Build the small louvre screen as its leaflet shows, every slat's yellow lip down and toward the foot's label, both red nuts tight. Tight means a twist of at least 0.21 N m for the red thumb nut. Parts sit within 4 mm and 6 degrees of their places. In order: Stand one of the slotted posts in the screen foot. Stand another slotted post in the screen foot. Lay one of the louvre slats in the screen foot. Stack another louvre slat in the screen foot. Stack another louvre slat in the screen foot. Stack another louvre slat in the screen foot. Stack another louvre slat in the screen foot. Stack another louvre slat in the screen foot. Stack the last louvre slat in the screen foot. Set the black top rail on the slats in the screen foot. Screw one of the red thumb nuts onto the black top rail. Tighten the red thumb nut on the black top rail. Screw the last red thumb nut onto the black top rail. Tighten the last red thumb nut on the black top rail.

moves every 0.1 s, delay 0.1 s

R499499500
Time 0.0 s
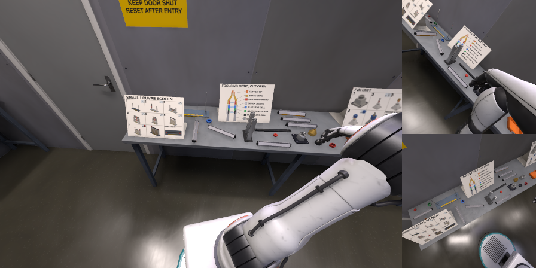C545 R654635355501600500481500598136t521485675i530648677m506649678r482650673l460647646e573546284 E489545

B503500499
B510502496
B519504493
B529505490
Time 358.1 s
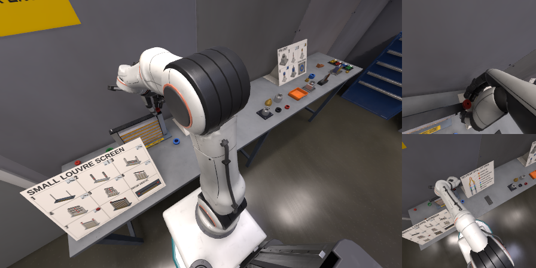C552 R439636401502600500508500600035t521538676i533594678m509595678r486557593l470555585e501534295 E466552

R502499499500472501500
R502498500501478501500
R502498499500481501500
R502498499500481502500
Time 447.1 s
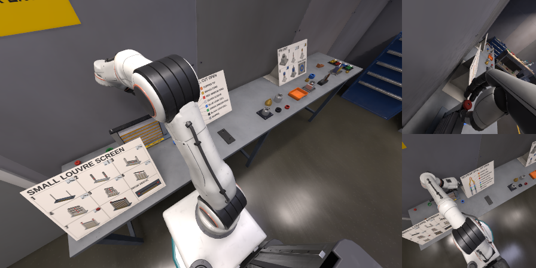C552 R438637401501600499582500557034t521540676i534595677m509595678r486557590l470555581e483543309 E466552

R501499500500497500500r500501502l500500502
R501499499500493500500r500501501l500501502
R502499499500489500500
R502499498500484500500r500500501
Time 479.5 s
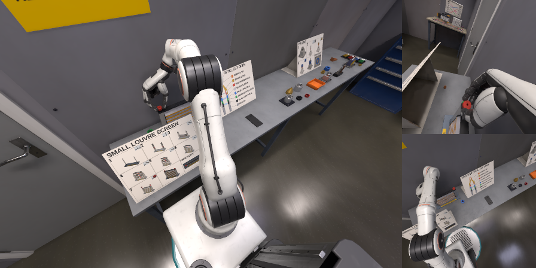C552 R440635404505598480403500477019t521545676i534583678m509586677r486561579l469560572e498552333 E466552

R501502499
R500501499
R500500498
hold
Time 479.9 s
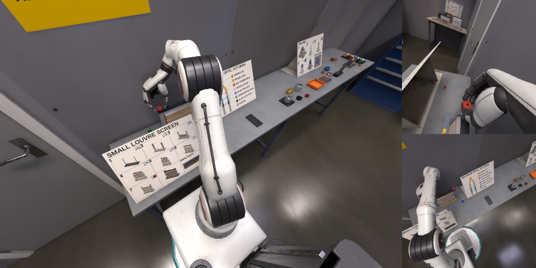C552 R440636404505598480403500477019t521544676i534583678m509586677r486561579l469560572e498552333 E466552

Rt502513497
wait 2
R501498499499502500500
R501498500499504500500
R501498500500506500500
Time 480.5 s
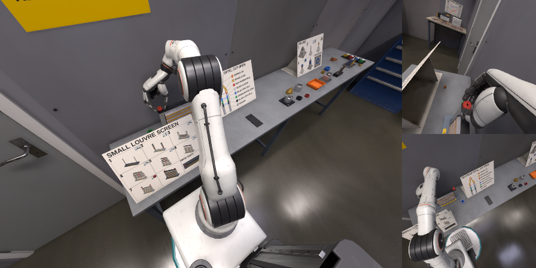C552 R440636404504598480402500478019t521545676i534583678m509586677r486561579l469560572e498552332 E466552

R501498499501509500500
R502498499500513500500
R502498499500515500500
R502498499501516501500
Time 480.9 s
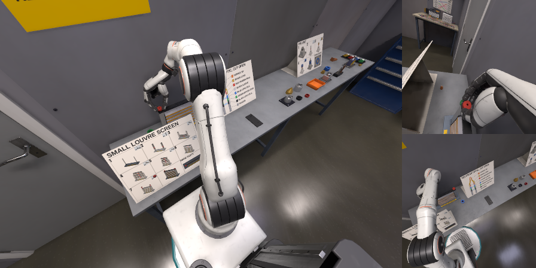C552 R440636404502598479400500492019t521545676i534583678m509586677r486561579l469560572e500549329 E466552

R502498499501517501500
R502498499501518500500
R502498498501518500500
R502498498501517500500
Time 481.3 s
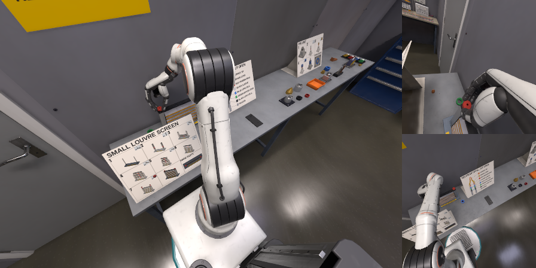C552 R440636404496598479402500521019t521545676i534583678m509586677r486561579l469560572e504542319 E466552

R501498499501517500500
R501498499501517500500
R501499499501517500500
R500499499500517500500
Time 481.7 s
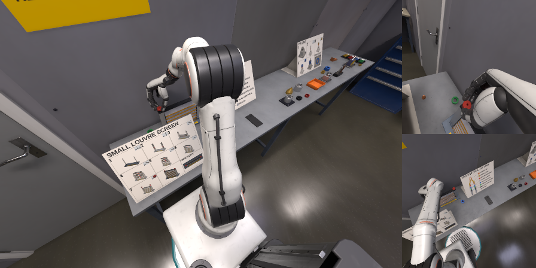C552 R441636404490598481411500545019t521545676i534584678m509586677r486561579l469560572e505538312 E466552

R500498499500517500500
R501498499501517500500
R501498498501517500500
R501498498501517500500
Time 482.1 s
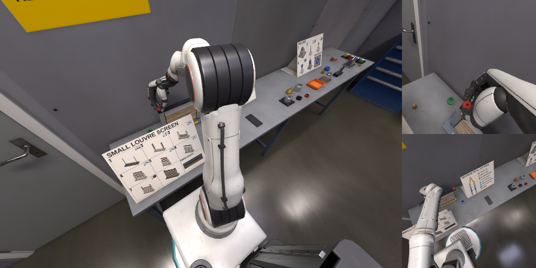C552 R441636405486598484426500567019t521545677i534583678m509586677r486561579l469560572e507536304 E466552

R500498498501517500500
R500498498501517499500
R501499498501516499500
R501499499501513500500
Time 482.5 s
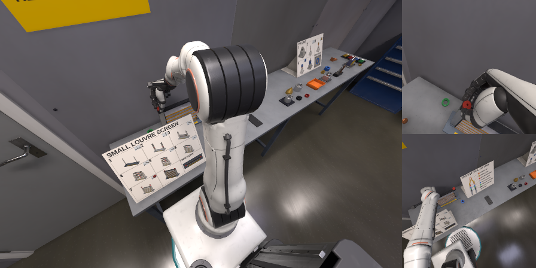C552 R441636405482598489446500584019t521545677i534583678m509586677r486561579l469560572e508534297 E466552

R501499499500510500500
R500499499500507499500t503513496
R500499499501504499500
hold
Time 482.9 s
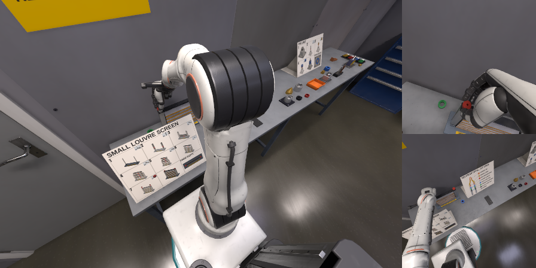C552 R441636405481598491458500591019t521544677i534583678m509586677r486561579l469560572e508533294 E466552

R500499499500500500500
hold
hold
R500499499500502500500
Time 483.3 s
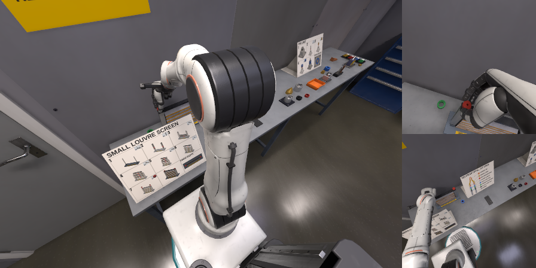C552 R441637404481598492459500591019t522544676i534583678m509586677r486561579l469560572e508533294 E466552

R500499499500503500500
R500499499500505500500
R501499499500509500500
R501500498500512500500
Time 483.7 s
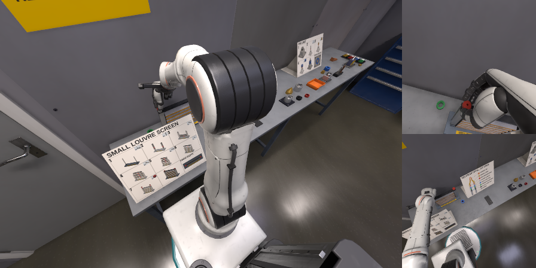C552 R441637404480598493465500594019t522544676i534583678m509586677r486561579l469560572e508533293 E466552

R501500498500514500500
R500499498500515500500
R500499499500515499500
R500499499500516499500
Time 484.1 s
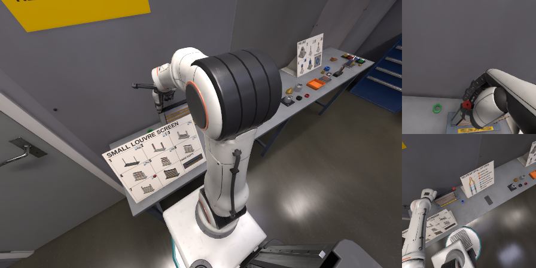C552 R442637404479598498489500599019t522545676i534583678m509586677r486561579l469560572e508532290 E466552

R500499498500517499500
R500499499500517500500t501513497
R500499499500516500500
R500499499500516499500
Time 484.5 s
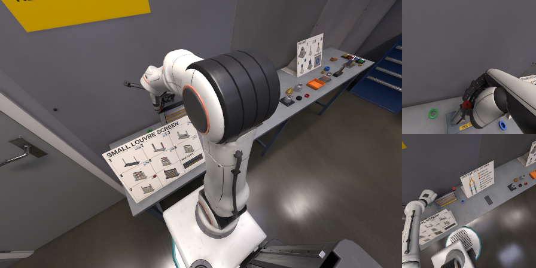C552 R442637404478598502511500599019t522544676i534583678m509586677r486561579l469560572e508532290 E466552

R500500499500517499500
R500500499500516499500
R501499499500517499500
R501499499500517500500
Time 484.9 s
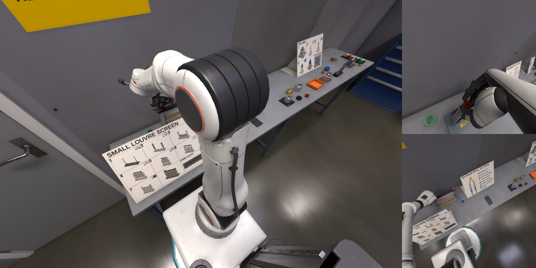C552 R442637404480598507536500593019t522544676i534583678m509586677r486561579l469560572e505533291 E466552

R500500499500517500500
R500499500500516499500
R500500500500516499500
R500500499500517500500
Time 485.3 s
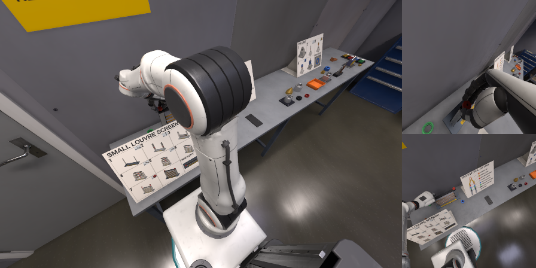C552 R442637403483598513561500579019t522544677i534583678m509586677r486561579l469560572e500534295 E466552

R500500499500517500500
R499500499499516499500
R499500499499516499500
R499499499500517500500
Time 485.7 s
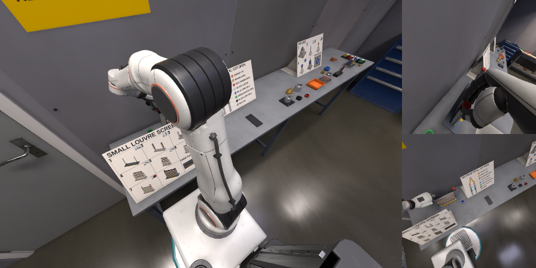C552 R442637403487598516577500564019t522545677i534583678m509586677r486561579l469560572e495536298 E466552

R499499499500516500500
R500499500500516500500
R500499500500516500500
R500499500499513500500
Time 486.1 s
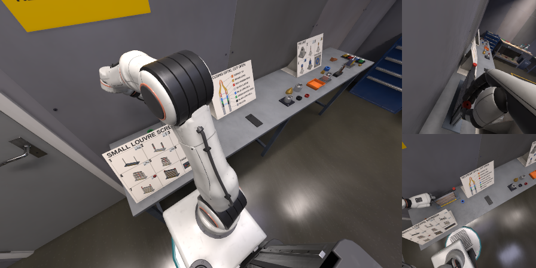C552 R442636403491598520591499542019t521545676i534583678m509586677r486561579l469560572e489539303 E466552

R500499500499510500500
R500499500500507500500
R500499500500504500500
R500499499500502500500
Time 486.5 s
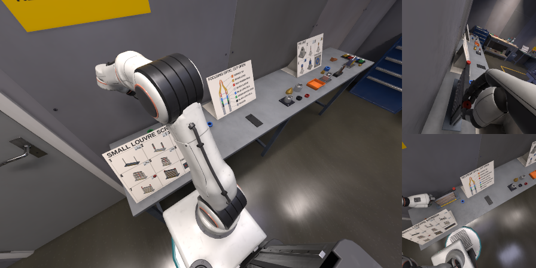C552 R442637403495598520596499529019t521545676i534583678m509586677r486561579l469560572e485542307 E466552

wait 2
R501499500t501508498i499496499m500496499
Rt500501500i500499500m500499500
Rt500499500i500501500m500501500
Rt500499500i500501500m500501500
Rt500498500i500502500m500502500
Rt500498500i500503500m500502500
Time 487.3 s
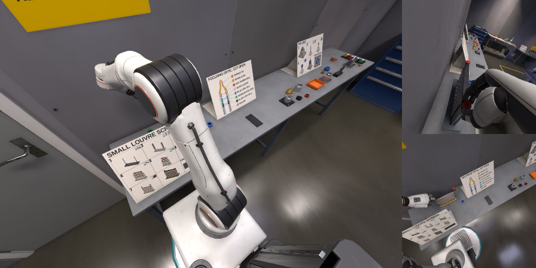C552 R442636403495598520596499528022t521543677i534585679m509588678r486561579l469560572e484542308 E466552

Rt500493500i500510500m500507500r500498503l501498503
R501500499t500496500m500507500r500499505l500498505
Rm500504500r500496506l501497508
Rr500498508
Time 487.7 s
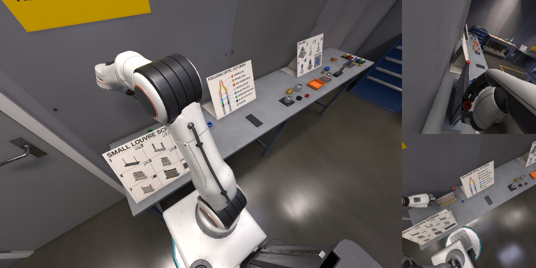C552 R442637403495598520596499528036t521538677i534595679m509596678r486559585l469557577e484542308 E466552

Rr500500505l500500504
Rr500501505l500500502
Rr500500503l501500502
R502499499500499500500r500500503l501500502
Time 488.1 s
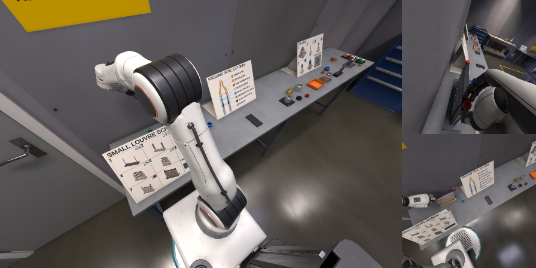C552 R442637403495598520596499528036t521538677i534596679m509595678r486558591l469556582e484542308 E466552

R502499500500497500500r500499502l501500502
R501499500500494501500l500499502
R501498500500491501500
R502498499500488500500
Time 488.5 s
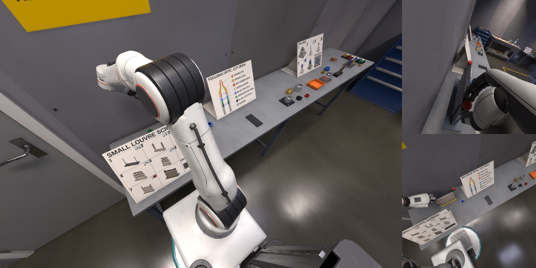C552 R442637403493598520594500535036t521538677i534596679m509595678r486557594l470555584e486541307 E466552

R502498500499486499500
R502498500499485499500
R502499500499484499500l501500500
R502498500498483499500
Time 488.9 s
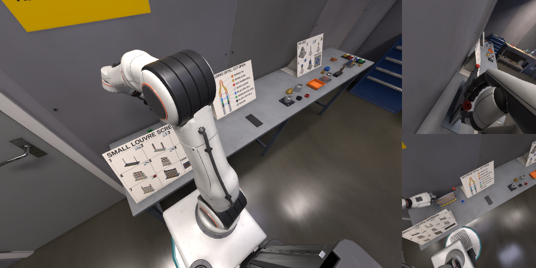C552 R442637403491598516584499555036t521538677i534596679m509595678r486557594l469555585e490539303 E466552

R501498500498483499500
R500498500498483498500
R500499500498483498500
R500499500498483498500
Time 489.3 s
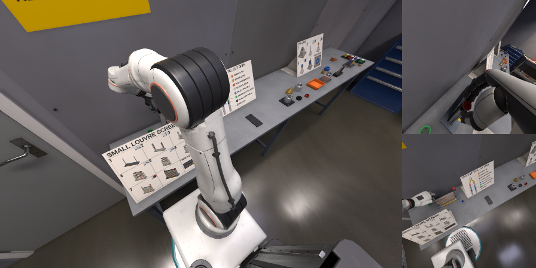C552 R442636404490599510566499575036t521538677i534596679m509595678r486557594l470555585e495536299 E466552

R501499500498483497500
R500499499498483497500
R500500499499483497500
R500499500499483497500
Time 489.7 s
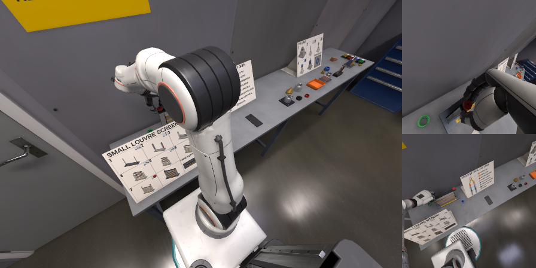C552 R441637404493600504544500590036t521538677i534596679m509595678r486557594l470555585e498535297 E466552

R500499499499483497500
R500498499499483498500
R501498499500484498500
R501499499500484498500
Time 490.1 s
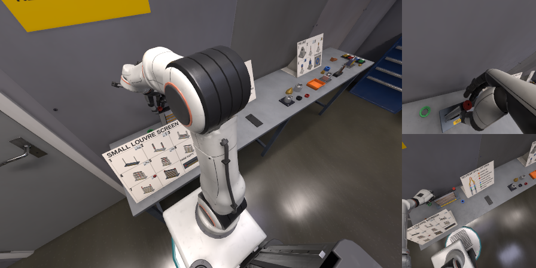C552 R441636404498600501516500599036t521538677i534596679m509595678r486557594l470555585e502534295 E466552

R500499499500483498500
R501498499500483499500
R502499499500483500500
R502500499500483500500
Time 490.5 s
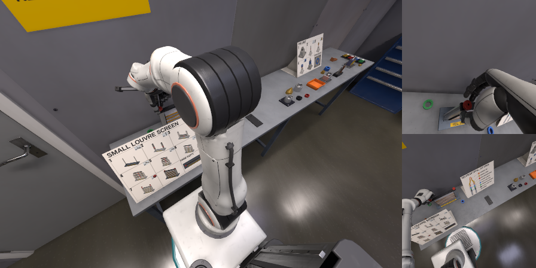C552 R441637404501600500489500599036t521538677i534596679m509595678r486557594l470555585e504533293 E466552

R502499499500484500500
R502499499500484501500
R502499499500483501500
R503500500500482501500
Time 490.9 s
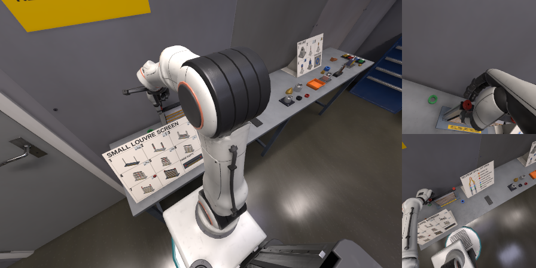C552 R441637404502600501467500594036t521538677i534596679m509595678r486557594l470555585e506533292 E466552

R502499500499482501500
R501499499499483501500
R501499499500483501500
R501500499500482501500
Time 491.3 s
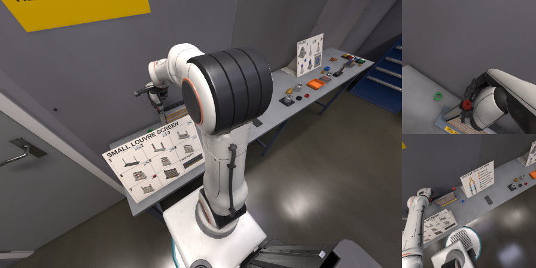C552 R441636404502600501442500582036t521538677i534596679m509595678r486557594l470555585e507533293 E466552

R501500499499481501500
R502499499499479501500
R501499500499477501500
R501500500499474501500
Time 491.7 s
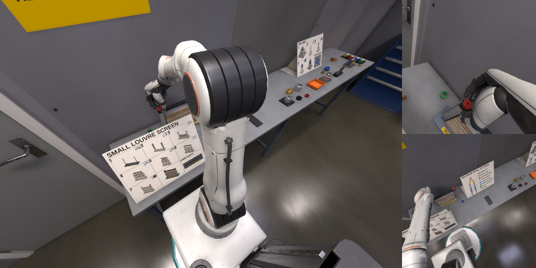C552 R441636404501600502420500560036t521538677i534596679m509595678r486557594l470555585e507534297 E466552

R501500499498471501500
R501500499498469501500
R501500500498467501500
R502499500498466501500
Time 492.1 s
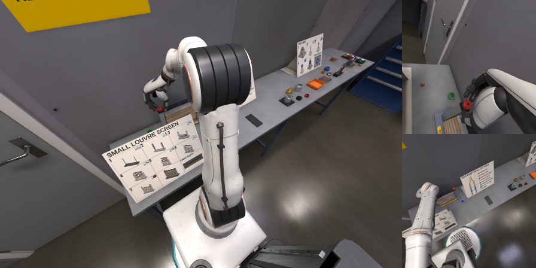C552 R441637404500600502401500512036t521538677i534596679m509595678r486557594l470555585e504538311 E466552

R502499499498466500500
R502499499498467500500
R501500500498468500500
R501500500498471499500
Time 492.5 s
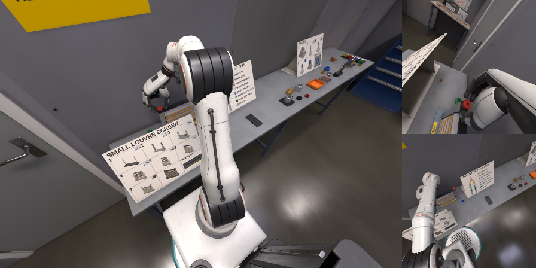C552 R441636403499600502406500467036t521538677i534596679m509595678r486557594l470555585e502544321 E466552

R500500499498476499500
R500499499498482499500
R500500499498488499500
R501500498498493499500
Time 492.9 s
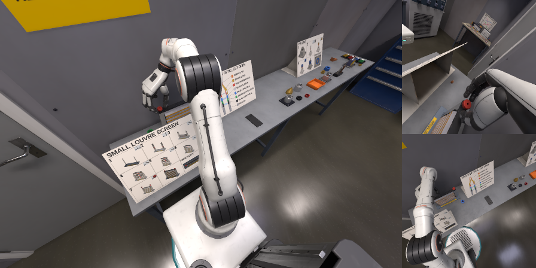C552 R441636403498600502422500438036t521538677i534596679m509595678r486557594l470555585e497551331 E466552

R501500498499497499500
hold
hold
R501500499
hold
